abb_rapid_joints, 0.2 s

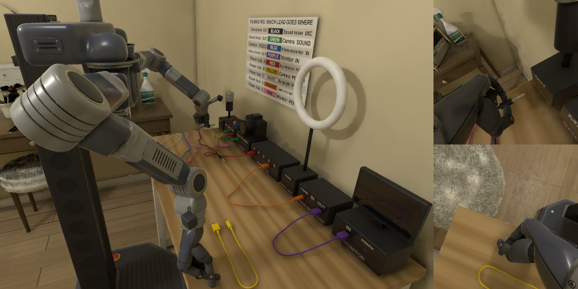R joints 97 94 -141 113 -133 51 50, 252 -495 26, 61 -35 -71, -77 -3 -64, 0, tips 30 55 118, 19 39 120, 6 45 63, -10 43 56, -22 42 51. L joints 57 83 -124 87 -135 75 -31, 482 425 29, 24 1 -97, 5 -100 0, 2, tips 19 -34 107, 19 -57 108, 7 -46 63, -11 -43 56, -22 -41 51. Torso joints 581. Base. Camera 131 -900 567, 27 87 -43, 96 -29 0
T_ROB_R: MoveAbsJ [97.1,93.9,-140.6,113.4,-132.9,50.6,50.5], vmax, fine, tool0;
T_ROB_R: g_MoveTo 0.0;
T_ROB_R: Set_thumb [30.0,55.3,118.1];
T_ROB_R: Set_index [18.9,38.6,120.3];
T_ROB_R: Set_middle [6.4,44.9,62.9];
T_ROB_R: Set_ring [-10.1,42.9,56.1];
T_ROB_R: Set_little [-21.8,41.6,50.7];
T_ROB_L: MoveAbsJ [56.8,82.5,-124.0,87.5,-134.8,75.5,-30.9], vmax, fine, tool0;
T_ROB_L: g_MoveTo 2.2;
T_ROB_L: Set_thumb [18.6,-33.9,106.6];
T_ROB_L: Set_index [19.4,-56.8,107.7];
T_ROB_L: Set_middle [6.7,-45.6,63.1];
T_ROB_L: Set_ring [-10.5,-43.2,55.6];
T_ROB_L: Set_little [-21.9,-41.5,50.5];
Set_torso [581.1];
Set_base [0.0,0.0,0.0];

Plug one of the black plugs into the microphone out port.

T_ROB_R: Set_thumb [21.6,77.1,104.8];
T_ROB_R: Set_index [24.5,14.5,102.5];
T_ROB_R: Set_middle [6.3,44.7,63.1];
T_ROB_R: Set_ring [-10.7,43.0,55.4];
T_ROB_R: Set_little [-21.1,41.8,51.3];
T_ROB_L: g_MoveTo 0.0;
T_ROB_L: Set_thumb [18.6,-38.9,103.7];
T_ROB_L: Set_index [19.4,-52.8,105.5];
T_ROB_L: Set_middle [6.8,-44.8,63.7];
T_ROB_L: Set_ring [-10.8,-43.5,55.3];
T_ROB_L: Set_little [-21.1,-40.6,51.1];
